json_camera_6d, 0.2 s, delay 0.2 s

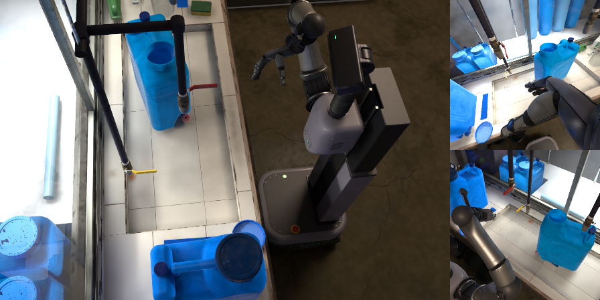R 131 -212 1343, -20 96 19, -82 -27 50, 81, tips 13 -10 103, 18 89 104, 3 90 105, -11 90 102. Camera 1566, 4 -46 -89
{"arm": {"position": [0.131, -0.212, 1.343], "rotation": [-0.534, 0.059, -0.844, -0.822, -0.272, 0.501], "gripper": 0.081, "thumb": [0.013, -0.010, 0.103], "index": [0.018, 0.089, 0.104], "middle": [0.003, 0.090, 0.105], "ring": [-0.011, 0.090, 0.102]}}

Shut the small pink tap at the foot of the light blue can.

{"arm": {"position": [0.131, -0.212, 1.343], "rotation": [-0.534, 0.060, -0.844, -0.822, -0.273, 0.500], "gripper": 0.062, "thumb": [0.013, -0.010, 0.103], "index": [0.013, 0.089, 0.104], "middle": [0.005, 0.038, 0.072], "ring": [-0.009, 0.036, 0.073]}}
